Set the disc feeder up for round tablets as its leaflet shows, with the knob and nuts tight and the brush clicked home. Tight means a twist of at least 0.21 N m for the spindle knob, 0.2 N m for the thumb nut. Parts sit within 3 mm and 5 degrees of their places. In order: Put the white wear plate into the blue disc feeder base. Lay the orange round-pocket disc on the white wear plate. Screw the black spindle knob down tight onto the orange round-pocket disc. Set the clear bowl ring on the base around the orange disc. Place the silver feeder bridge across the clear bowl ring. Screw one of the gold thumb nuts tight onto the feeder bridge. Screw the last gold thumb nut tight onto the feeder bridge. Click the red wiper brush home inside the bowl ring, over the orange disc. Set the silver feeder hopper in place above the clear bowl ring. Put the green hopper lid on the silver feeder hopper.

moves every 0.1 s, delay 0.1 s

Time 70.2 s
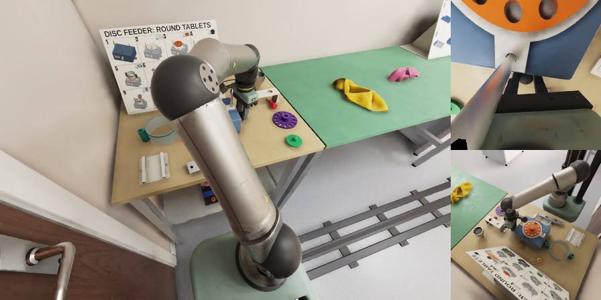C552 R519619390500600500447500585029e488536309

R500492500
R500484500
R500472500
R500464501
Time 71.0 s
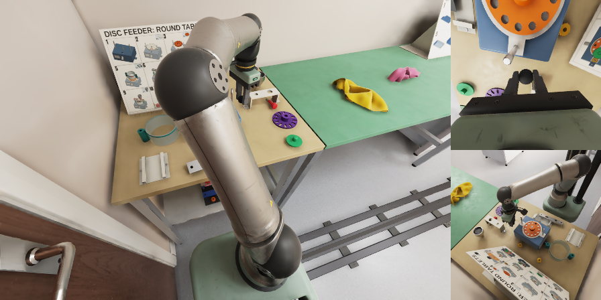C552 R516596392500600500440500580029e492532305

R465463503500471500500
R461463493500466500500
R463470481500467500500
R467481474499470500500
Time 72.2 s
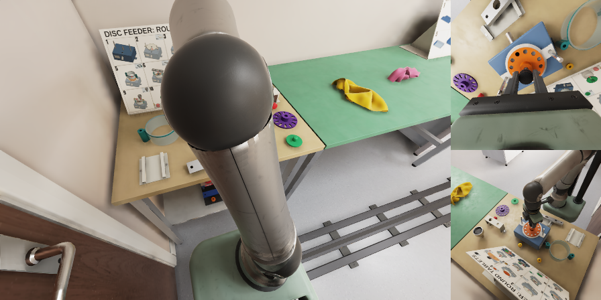C552 R491586375500600500402500519029e501522285

hold
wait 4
R500502500
R500504500
R500505500
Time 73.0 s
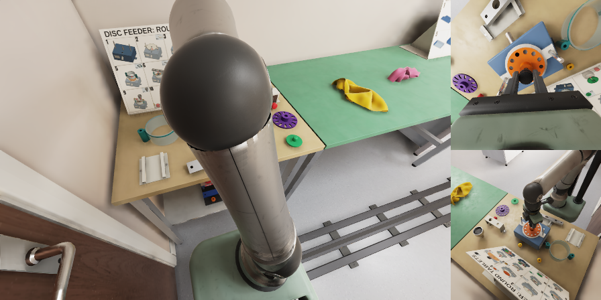C552 R491587375500600500402500519029e501522286

R500505500
R500507500
R500509500
R500506500
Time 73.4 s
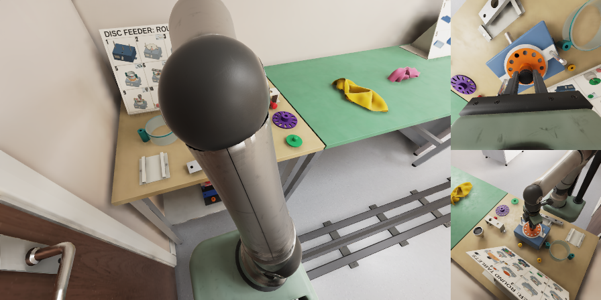C552 R491590375500600500402500519029e500522286

hold
hold
R500500501500522500500
R500500501500544500500
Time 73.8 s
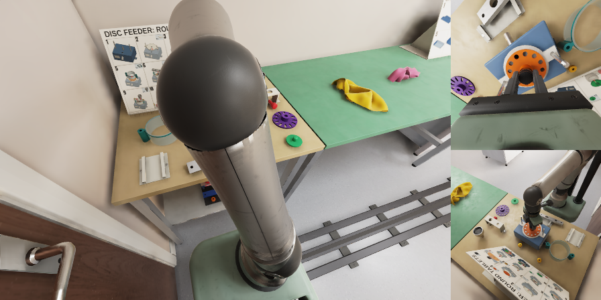C552 R491591375500600500403500523029e498523286

R500500501500552500500
R501500501501553500500
R501500500501552499500
R501500500500553499500
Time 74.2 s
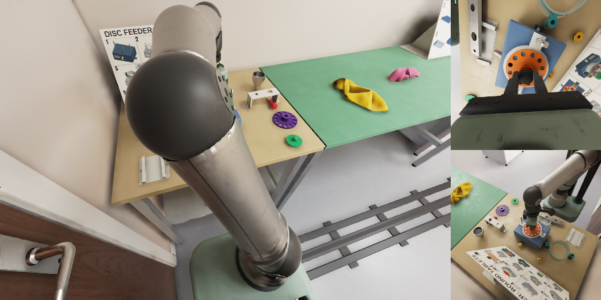C552 R491591375500600500447500585029e488527285

R501500500500553500500
R501500500500553499500e470519503
R502500500500553499500
R502500499500553499500e472522505
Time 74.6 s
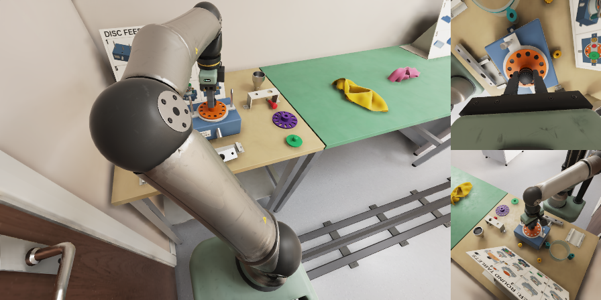C552 R491591375500600500524500597029e476535286

R502500499500553499500
R501500499500553499500e474524508
R501500499500553499500
R501500499500552500500e478525510
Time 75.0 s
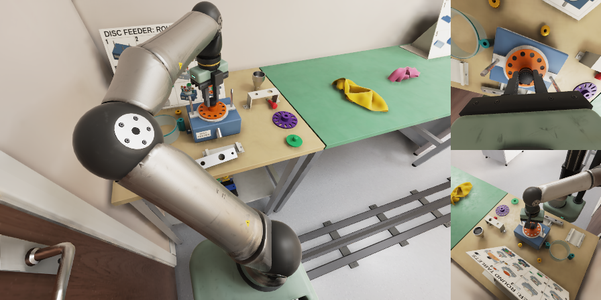C552 R491591376500600500586500551029e466545289

R501500498500552500500
R501500498500553499500
R501500498499553500500e490515507
R500500498499553500500e497505503
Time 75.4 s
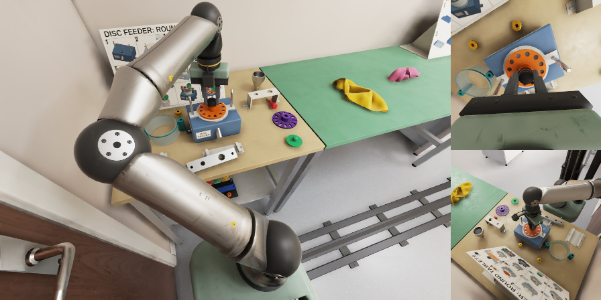C552 R491591376500600501596500474029e459553293

R500500498499553500500e497504502
R500500498500552500500e499502501
R500500499500552500500e501499499
R499500499499552500500e501500500
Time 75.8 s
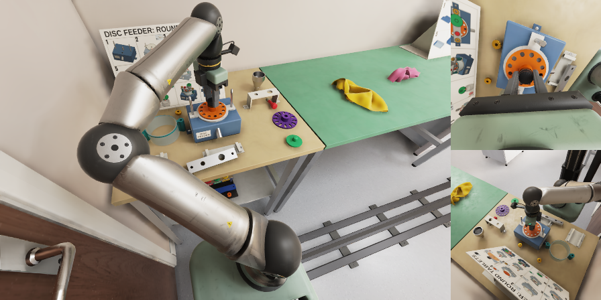C552 R491591375500600501549501413029e459554294

R499500499500553500500e500500500
R499500499500553500500e501498499
R499500499500552500500e499501501
R499500500500548500500e499502501
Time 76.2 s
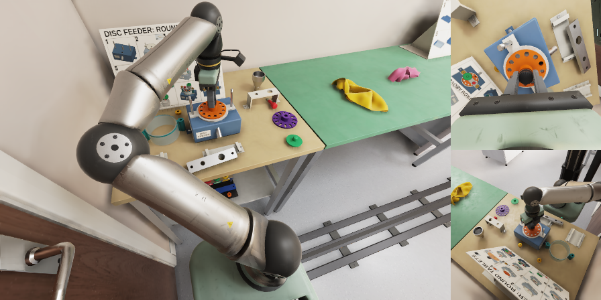C552 R491591375500600500471500404029e458554294

R499500500500530500500
R499499500500510500500
hold
hold
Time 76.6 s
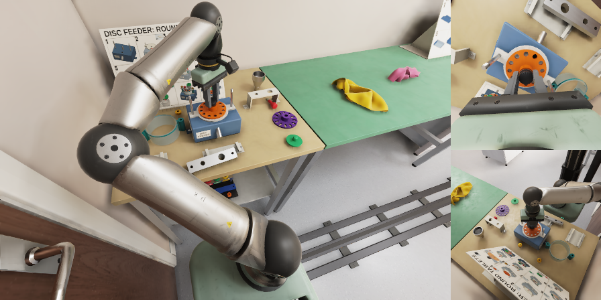C552 R491591375500600500438500421029e458555294

R499500500500500500511
hold
hold
hold
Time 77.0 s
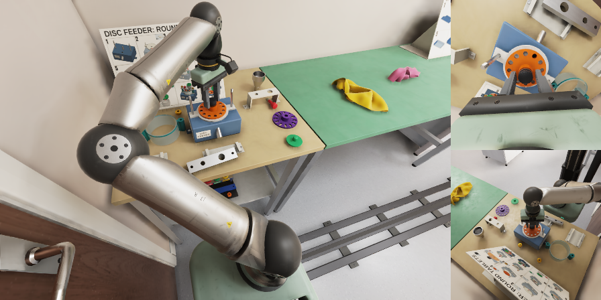C552 R491591375500600500438500421040e458555294

R501500500500487500500
R500499500500466500500
R500499500500453500500
R500500500500449500500
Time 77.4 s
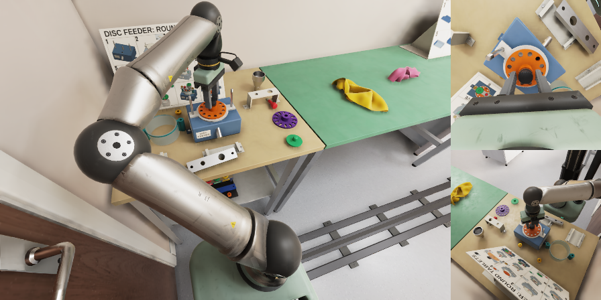C552 R491591375500600500477500403040e462548291

R500500500500448500500
R500499500500448500500e520478492
R500499500500448500500
R500500500500448500500
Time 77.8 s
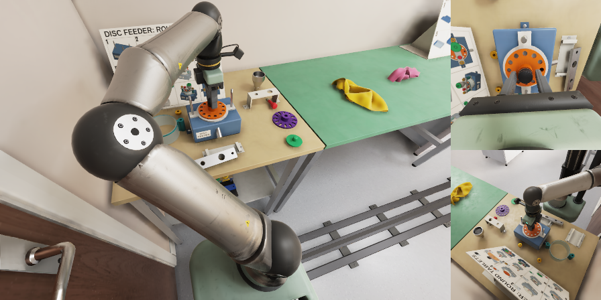C552 R491591375500600500554500416040e472538287

R500500500500448500500
R500500500500448500500
R500499500500448500500
R500499500499448500500
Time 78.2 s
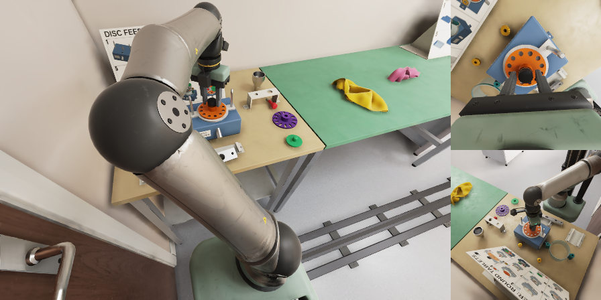C552 R491591375500600500598500480040e484529285

R500500500500448500500
R500500500500448500500
R500500500500449500500
R499500501500449500500
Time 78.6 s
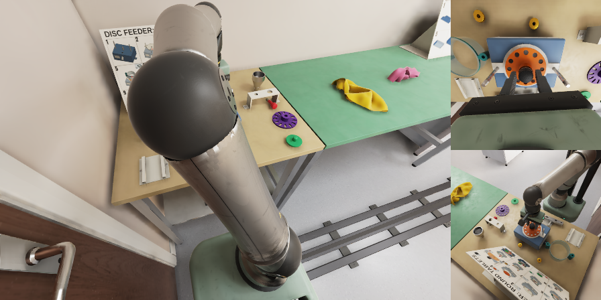C552 R491591375500600500583500556040e495524285

R500499500500448500500
R500500500500448500500
R500500500500448500500
R500500500500448500500e516496502
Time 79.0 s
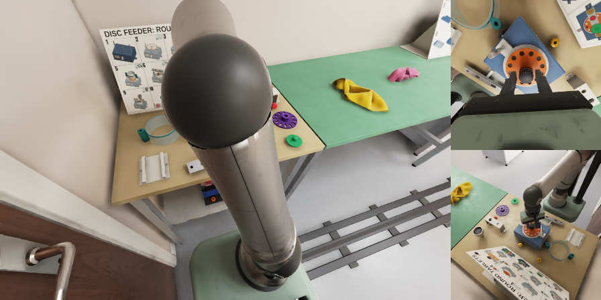C552 R491591375500600500518500598040e502522286

R500500500500448500500
R501499500500448500500
R500499500500448500500
R500500500500448500500e501500500
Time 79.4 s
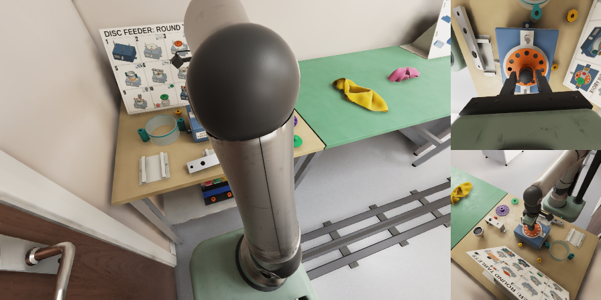C552 R491591375500600500442500582040e507520287

R500500500500448500500
R499500500500448500500
R501500500500460500500
R500500500500481500500
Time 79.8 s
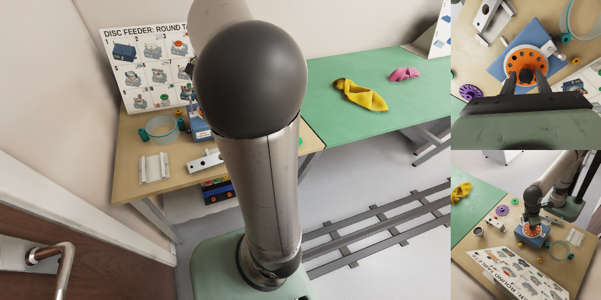C552 R491591375500600500403500523040e508520287

R500500500
hold
hold
R500500500500500500460
hold
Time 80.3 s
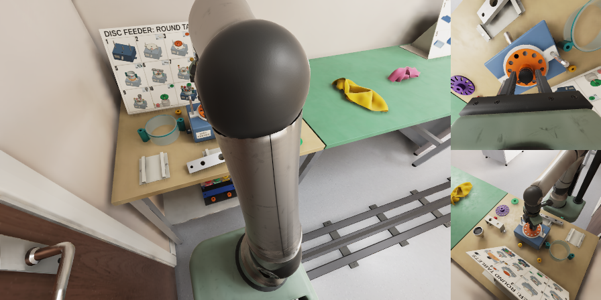C552 R491591375500600500402500519035e508520287

hold
hold
R500500500500512500500
R500500500500533500500
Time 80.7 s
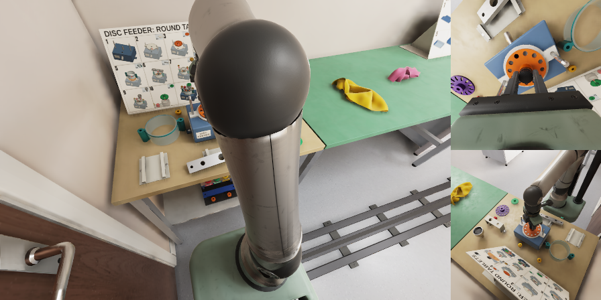C552 R491591375500600500403500526029e508520287

R500500500500548500500
R500500500500552500500
R500500500500552500500e489502499
R500500500500552500500
